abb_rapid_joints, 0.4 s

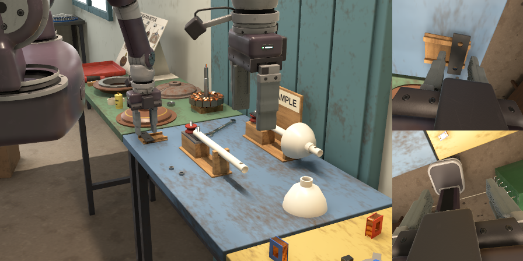R joints 1 18 16 115 0 30 0, 397 -191 1134, 0 0 -100, 0 -100 0, 94. L joints 51 71 24 62 0 24 -132, 342 534 858, 0 0 -100, -99 -15 0, 40. Torso joints 889. Camera 125 -855 1368, 25 90 -35, 96 -27 -2
T_ROB_R: MoveAbsJ [0.5,18.3,16.4,115.0,-0.1,30.3,-0.5], vmax, fine, tool0;
T_ROB_R: g_MoveTo 94.0;
T_ROB_L: MoveAbsJ [50.7,70.6,24.5,61.5,-0.5,23.5,-131.8], vmax, fine, tool0;
T_ROB_L: g_MoveTo 40.4;
Set_torso [889.3];

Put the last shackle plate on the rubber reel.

T_ROB_L: MoveAbsJ [50.5,73.9,23.8,58.9,-0.5,23.3,-131.6], vmax, fine, tool0;
